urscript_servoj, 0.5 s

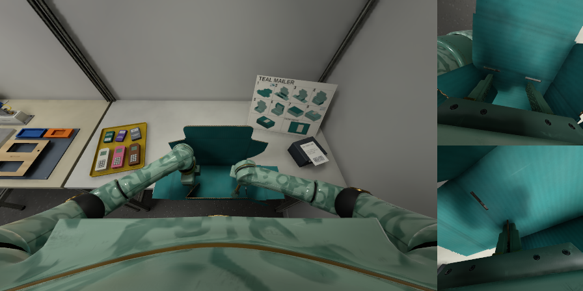R joints 27 25 -75 96 40 -94 116, 353 -113 877, 34 -9 -94, 27 96 1, 2. L joints 23 23 -57 92 68 -102 -6, 327 113 882, -5 -7 -100, 100 0 -5, 70. Torso joints 523. Base. Head 0 57. Camera 89 0 1547, 54 0 -84, 0 -100 0
servoj([0.4790, 0.4393, -1.3049, 1.6809, 0.6969, -1.6429, 2.0178]) # right
rq_move(250) # right
servoj([0.4044, 0.4100, -1.0012, 1.6129, 1.1789, -1.7789, -0.1072]) # left
rq_move(93) # left
set_torso([0.523])
set_base([0.000, 0.000, 0.0000])
set_head([-0.0022, 0.9998])

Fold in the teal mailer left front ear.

servoj([0.4801, 0.4314, -1.3164, 1.6452, 0.6870, -1.6043, 1.9982]) # right
rq_move(255) # right
servoj([0.3732, 0.3769, -1.0378, 1.6572, 1.1395, -1.8046, -0.0240]) # left
set_base([0.000, 0.000, 0.0001])
